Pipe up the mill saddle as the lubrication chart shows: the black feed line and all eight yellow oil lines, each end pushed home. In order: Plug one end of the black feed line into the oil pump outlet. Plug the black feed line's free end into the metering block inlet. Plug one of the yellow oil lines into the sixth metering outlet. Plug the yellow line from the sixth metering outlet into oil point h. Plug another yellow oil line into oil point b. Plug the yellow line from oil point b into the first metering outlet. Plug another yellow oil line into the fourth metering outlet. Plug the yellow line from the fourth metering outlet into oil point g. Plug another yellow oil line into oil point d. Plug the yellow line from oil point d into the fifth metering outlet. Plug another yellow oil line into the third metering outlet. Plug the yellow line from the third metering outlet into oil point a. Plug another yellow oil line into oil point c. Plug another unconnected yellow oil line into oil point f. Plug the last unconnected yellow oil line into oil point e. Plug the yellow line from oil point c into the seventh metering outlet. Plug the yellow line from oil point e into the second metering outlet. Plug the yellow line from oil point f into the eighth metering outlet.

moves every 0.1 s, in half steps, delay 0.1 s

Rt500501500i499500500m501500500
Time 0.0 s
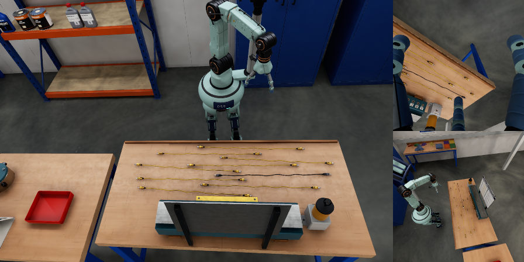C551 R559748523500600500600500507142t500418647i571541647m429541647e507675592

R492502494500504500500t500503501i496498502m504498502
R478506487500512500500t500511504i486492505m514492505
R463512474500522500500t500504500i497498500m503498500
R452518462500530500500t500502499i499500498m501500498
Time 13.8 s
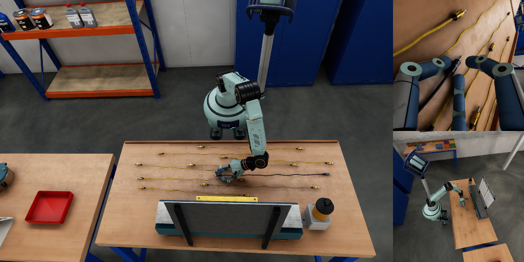C551 R496825430416554502475458587026t500479647i518510647m483511646e534720476

R500506500500502500500t500512494i483490491m514490492
R499506498t500519490i475486484m523485485
R500506500t500523486i472484478m527483478
Ri480489483m523483480
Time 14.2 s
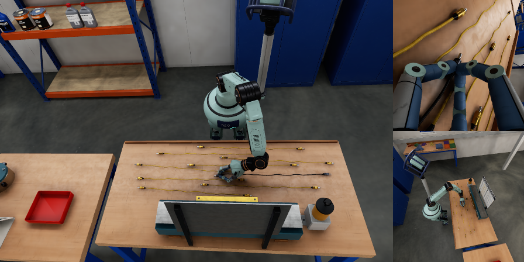C551 R496826430416554503476458587000t500490642i503500639m494507641e534721476

Rt500516491i484492488m518485485
Rt500512494i488495492m513488490
Rt500490505i507506508m493499506
R498504501
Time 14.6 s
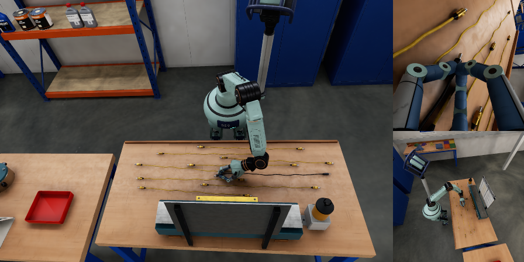C551 R496826430416554503476458588000t500490643i503500639m496507642e534721476

Ri504505506m495497504
Ri499501502m500496501
Ri497498501m497498501
Ri496498500
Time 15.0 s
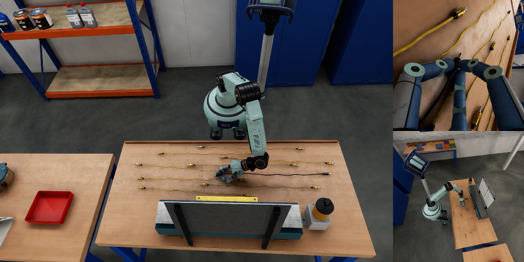C551 R496826430416554503476458588008t500484645i507504647m492508647e534721476

Ri495497500
Ri495497500m498498500
R500502500t500503499i492496495m507493496
R500498500t500514493i479488483m520486485
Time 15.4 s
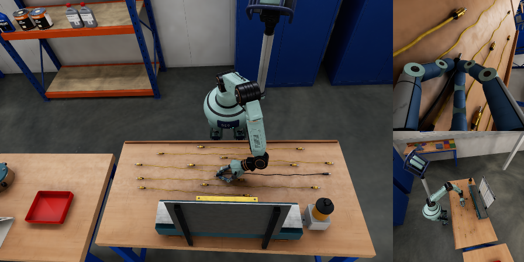C551 R496826430416554503476458588006t500484645i504502648m491508647e534721476

R500492500t500511495i484491487m516489489
R500482500t500507497i487494491m512491492
R502476499t500504499i490498495m509493495
R501470497t500505498i489498494m510492494
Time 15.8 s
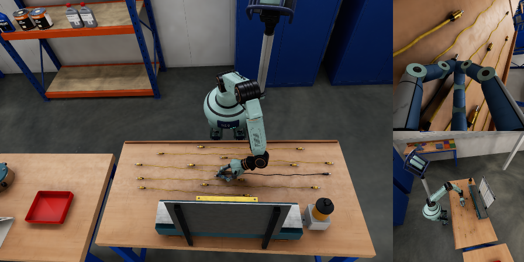C551 R496823430416554503476458587000t500488644i502497644m494505645e534720477

R501466497t500500503i501505503m501498502
R500468500i501505502
R500472500t500502501m502497500
R500480500t500505500m504496499
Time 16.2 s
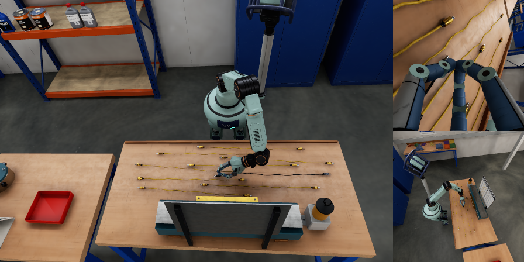C551 R497817430416554503476458587001t500488647i505500647m493506648e533715480

R500486500t500506500
R500492500t500505500
Rt500504498i493498497m508495496
Rt500515490i480490485m522487484
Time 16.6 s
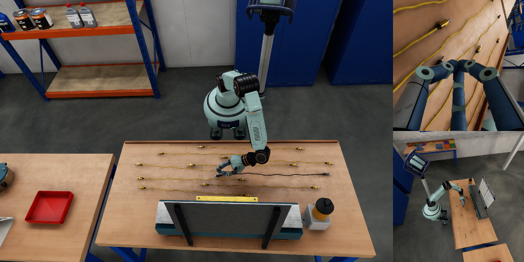C551 R497814430416554503476458587000t500492647i505502647m493504648e533713481

Rt500525483i469483472m533481471
Rt500528480i465481466m536479464
R499506498500498500500t500521485i472485475m529483473
R497512499500494500500t500508495i488495491m513492490
R495518498500488500500t500487500i511508499m490506498
R497522497500484500500t500494501i505505500m496502499
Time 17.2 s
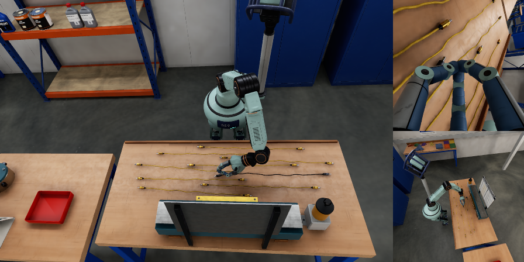C551 R496815429416554501474458587000t500494646i505501646m495503647e533713481

R497524499t500487501i513509501m488507500
R498526501500496500500t500492501
R499524498
R500522500
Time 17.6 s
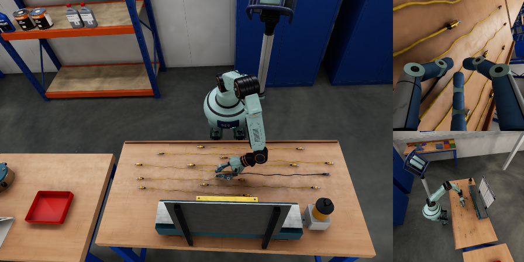C551 R496820429416554495468458585021t500481646i516509646m485509646e533715480

R500516500
R500510500
hold
hold
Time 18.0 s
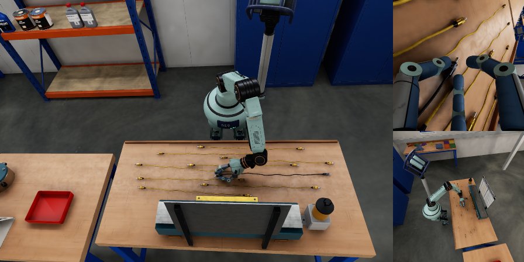C551 R496824429416554495468458585027t500479646i519511646m481511646e534718478

hold
R499504504500488500500
R499508509500480500500i499500500
R498506507499486498500t500507497i491495496m509495496
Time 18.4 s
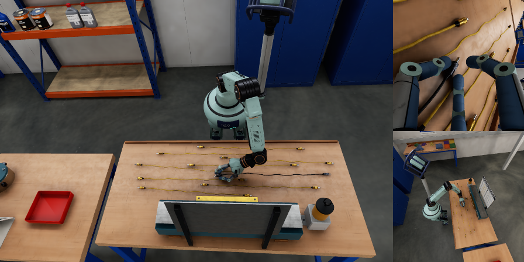C551 R495825429417554490463458583027t500479646i519511646m481511646e534717478

R498504501t500503500i497498500m502498500
Rt500509497i489494495m511493495
R500502500t500497501i502501501m498501501
Rt500506498i492495497m508496497
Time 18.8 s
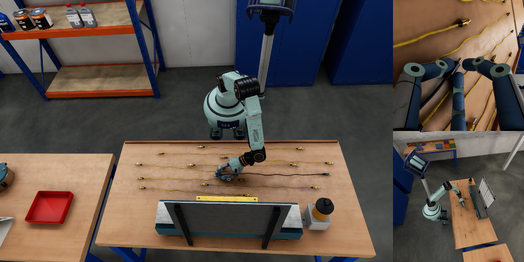C551 R495825429417555487459458581011t500486645i511507644m489506644e533716479

Rt500513494i485491491m515491491
R502502499t500518491i479488486m521488486
Rt500510496i490494494m511492493
hold
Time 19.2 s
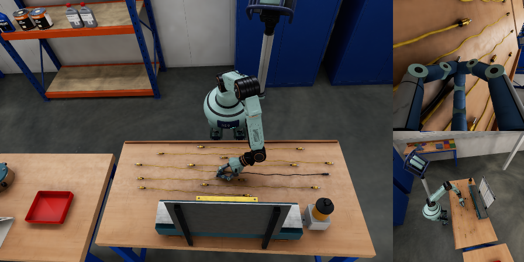C551 R495825429417555487459459581000t500491643i506501641m496505641e533716479

Rt500509495i488495493m511492492
Rt500494503i507506505m492502505
Rt500501500i498501501m500497500
Rt500508496i489496494m509492494
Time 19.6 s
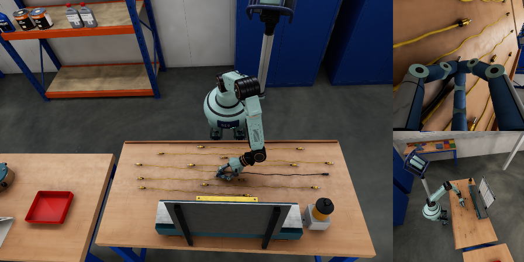C551 R496825429417555487459458581002t500490644i508503643m495507643e533716479

Rt500500501i499501500m498498501
Rt500504498i492497496m504494497
Rt500507497i489495494m507492495
R498498501t500504498i492497496m504494497
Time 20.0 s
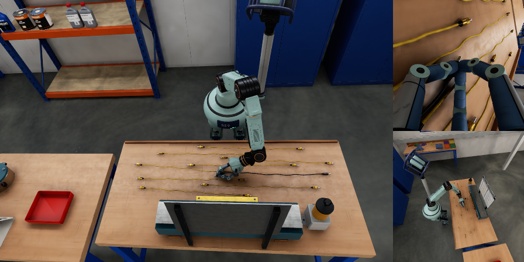C551 R496825429417555487459458581000t500492644i508502643m496506642e534716479

R498492501t500495500i502503500m495500501
R498492501t500488503i510508503m487505504
R500494500t500488503i511508503m487507504
R500496500i509506503m490505503
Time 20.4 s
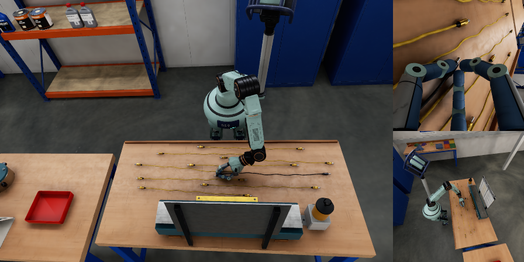C551 R495824430417555487459458581013t500484645i512506645m489507645e533715480

hold
hold
hold
R500504500501496502500
R499508498501494502500t500501500i499500500m501500500
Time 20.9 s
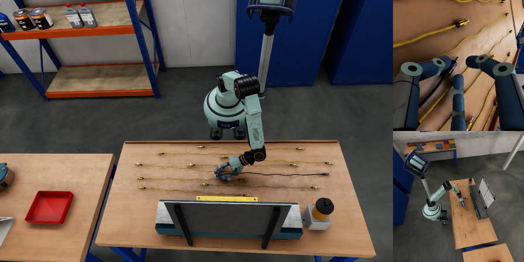C551 R495824430417555486459458581026t500479647i519510647m482510647e533715480

R499508498500496500500t500505498i494497498m505497498
R499504498t500501500i499500500m501500500
Rt500503499i496498498m504498499
R500502500t500499501i501500501m499501501
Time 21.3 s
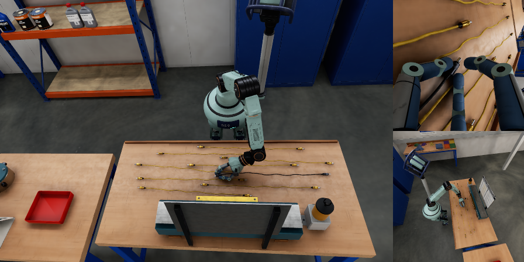C551 R495825429418554484457458580021t500481646i516509646m484509646e533715480

Rm499500501
hold
hold
hold
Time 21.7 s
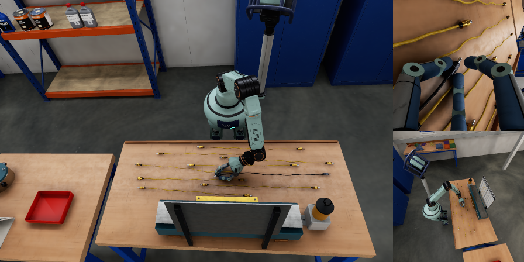C551 R495825429418554484457458580021t500481647i517509647m485509646e533715480

Rt500505500i495497500m504497501
Rm504497500
Rt500506500i495497500m505497500
Rt500506500i494497500m505497500
Rt500501500i495497500m501499500
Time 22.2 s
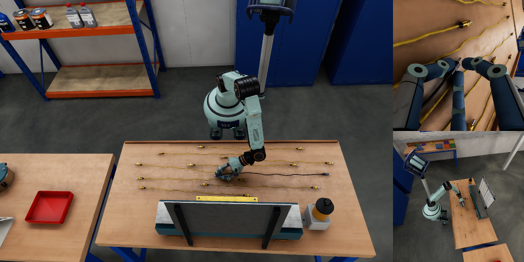C551 R495825429418554484457458580012t500486647i512507647m488507647e533715480

Ri494497499
Ri494497499
Rt500504498i497499498m504497498
Rt500506498i497498498m506496497
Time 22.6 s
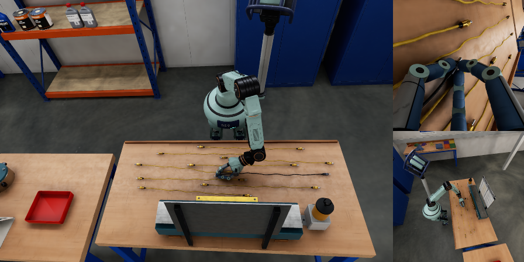C551 R495825429418554484457458580007t500486647i506503647m489507647e533715480

Ri498499498
R499498498
R499494498
R498490501
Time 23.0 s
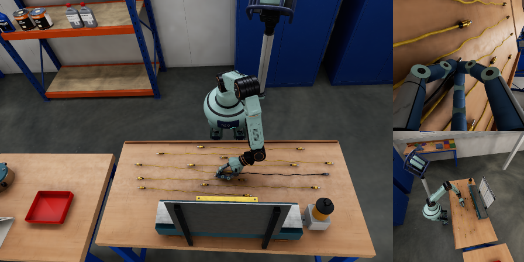C551 R495825429418554484457458580002t500489647i504503645m491507647e533715480

R499488503
R500486500m504497498
R500486500t500504500i499499501m503498500
R500488500
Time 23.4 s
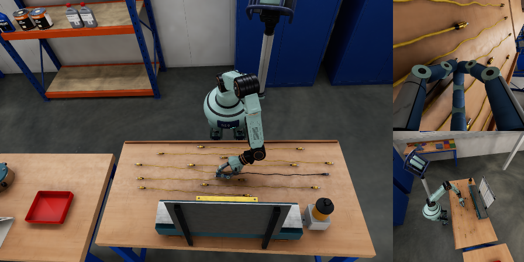C551 R495823429418554484457458580001t500490646i505503645m492505646e533713481

R500492500t500505500m504498500
R500496500t500503499i498498499m503499499
R500498500t500506497i493495496m508496496
Rt500508496i491494495m509495495
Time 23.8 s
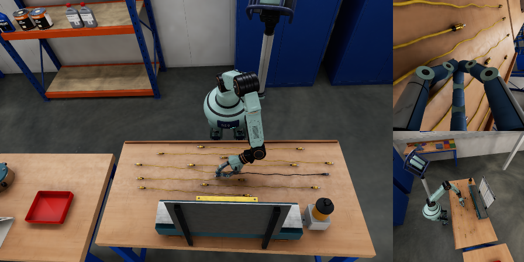C551 R495821429418554484457458580000t500492648i505504647m492504648e533712482

Rm509495495
R500498500
R500492500t500504497i495497496m506497496
R500482500t500499498i501500498m501500498
R500472500t500486499i514507499m489507499
R500464500t500496500i506503500m496503500
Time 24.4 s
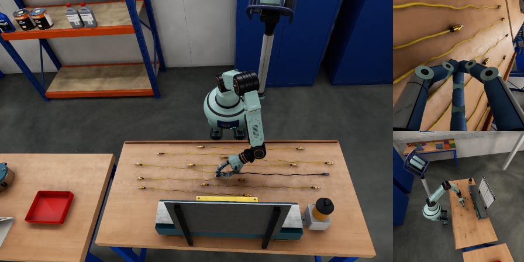C551 R495819429418554484457458580000t500491647i505503646m492504647e532711483

R501464502t500487501i514508501m487508501
R501470502t500495501i506504501m494503501
R502478499t500485500i514508500m487508500
R502486499
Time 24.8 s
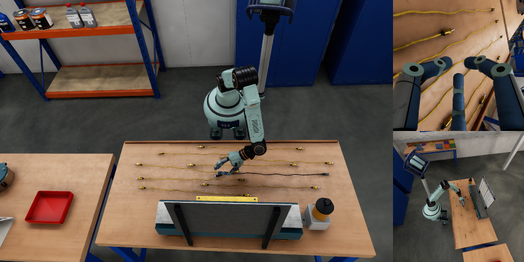C551 R495811430418554484457458580025t500479647i518510647m482510647e531706487

R499494498
hold
hold
hold
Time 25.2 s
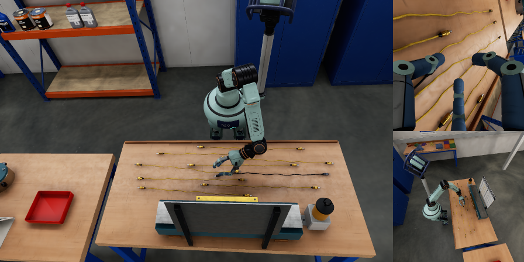C551 R495810429418554484457458580047t500468647i528516646m473516647e531705488

Rm499500500
Rt500493502i506504502m493503502
Rt500477504i520512504m480511504
Rt500462502i534520502m467519502
Rt500459498i535520498m465520498
Rt500474496i525514496m475515496
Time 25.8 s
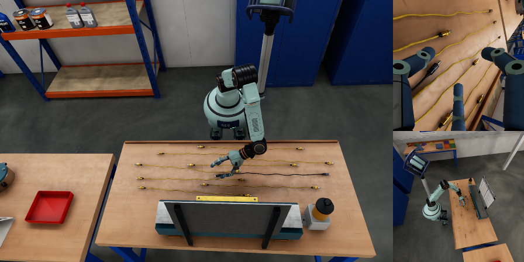C551 R495810429418554484457458580092t500445651i546527651m454526651e531705488

Rt500487496
hold
Ri501501499
hold
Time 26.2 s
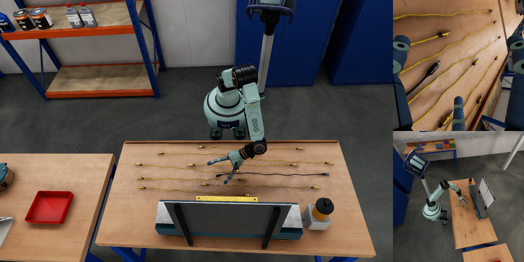C551 R495810429418554484457458580142t500418647i571541647m429541647e531705488

Rt500506501i495497500m505497500
R500504500t500514501i490494500m510494500
R498510501t500513500i490494500
R498516501t500509499i491495499m508495499
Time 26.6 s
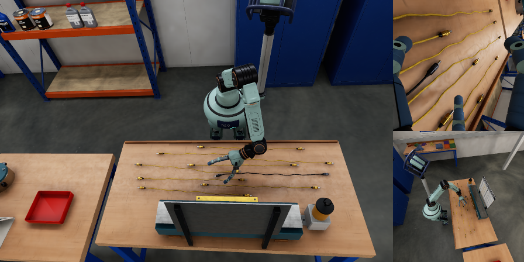C551 R495810429418554484457458580135t500424647i565538647m435538648e531705488

R500522500t500505499i491495499m508495499
R500524500t500504500i490494500m509495500
R500522500t500505500i489494500m510494500
R500518500t500507500i489494500m510494500
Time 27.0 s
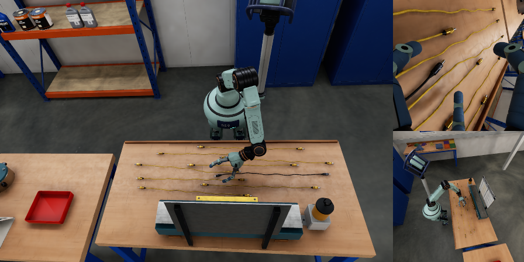C551 R495814429417554485457458580110t500435646i553531646m446531647e532708485

R500516500t500508500i490494500m510494500
R500512500t500508500i490494497m510494500
R500508500t500508500i490494493m510494495
Rt500508500i489494489m510494491
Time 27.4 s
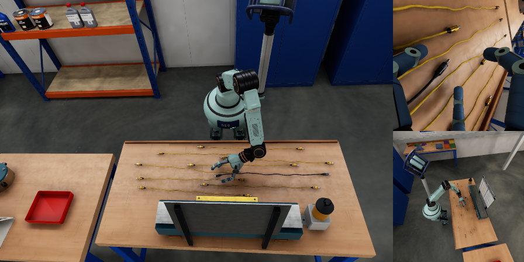C551 R495818429418554485457458580085t500444647i540523646m458524647e532710483

Rt500509500i489493489m512493487
Rt500512495i490494493m510494491
Rt500512491i491494497m510495495
Rt500512488m509495498
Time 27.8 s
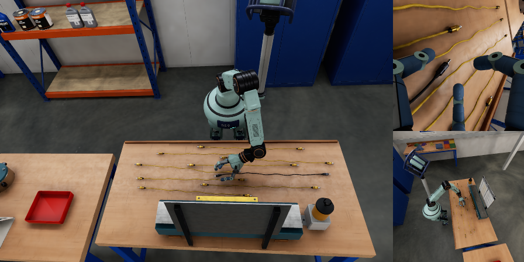C551 R495818429418554484457458580055t500456645i526515634m472516634e532710483

Rt500512491i495497500m506497499
Rt500509495i495498500m505497500
Rt500507498i496498500m504498500
Rt500505500
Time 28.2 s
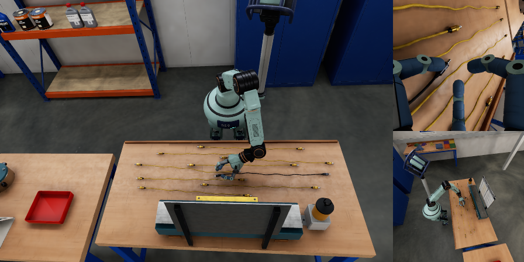C551 R495818429418554484457458580032t500472633i519511633m481511633e532710483

Rt500504500
hold
R500502500502500493500t500504498i497498498m503498498
R498506501502500487500t500503500i501501500m499500500
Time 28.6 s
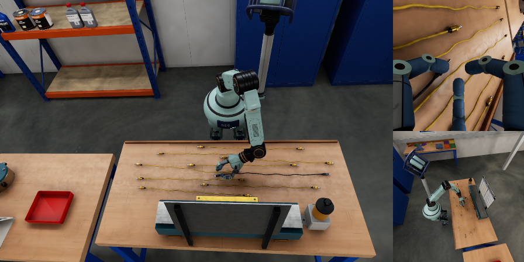C551 R495818429418554484457458580025t500477633i517509633m484510633e532710483

R494508500503500480500t500502500
R493510498505500473500t500500501i503502501m497502501
R495514498506502470500
R493514498506502470500t500499500
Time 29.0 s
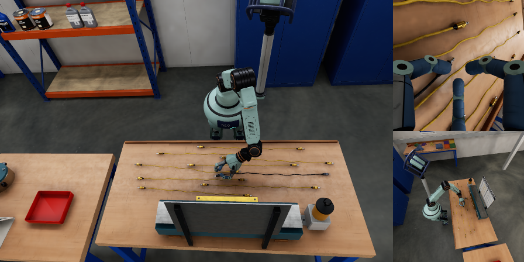C551 R494820429426566486451463579024t500480633i517510633m483510633e528707485

R495514498505500468500
R495512498506500470500t500498500i501501500m499500500
R495510498505500473500t500499500
R496508499504500475500
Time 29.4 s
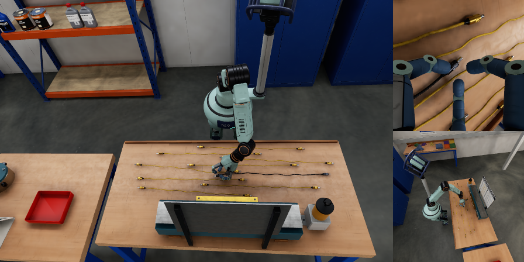C551 R494824429443581490445471578027t500478633i518511633m482511633e522704488

R496506501502500482500
R497506499502500489500
hold
hold
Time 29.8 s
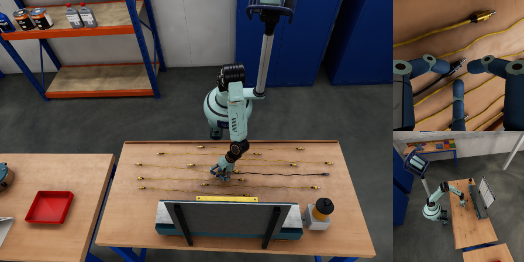C551 R493825429455589492441477577028t500478633i519511633m481511633e518702489

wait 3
R501500502
hold
R501500502
hold
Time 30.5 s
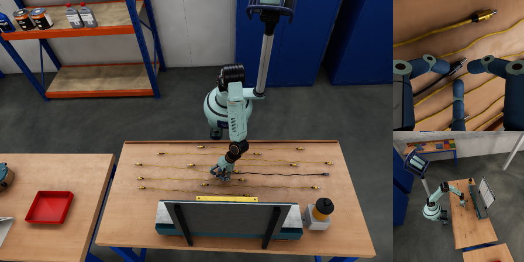C551 R493826429455589492441477577028t500478633i519511633m481511633e518702489

hold
R500484500
R500466500t500499500i501500500m499501500
R504448501
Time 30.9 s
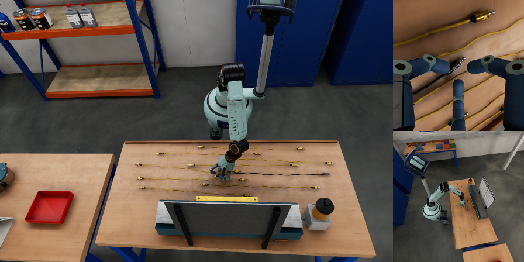C551 R493823429455589492441477577028t500478633i519511633m481511633e518702489

R512438498499496503500t500495500i505502500m495503500
R521446494496484508500t500494500i505503500m495503500
R531460493494476513500
R537468491493472515500t500493502i507504502m493504502
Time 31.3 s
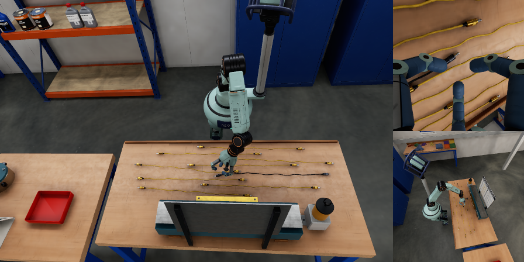C551 R497811428453587486436476573038t500473633i523513633m477513633e519695496

R537472491493472515500t500496500i504502500m496502500
R537472491493470515500t500495504i509505507m491505507
R538474493493470515500t500495505
R538474493493472515500t500488512i509506511m491505511
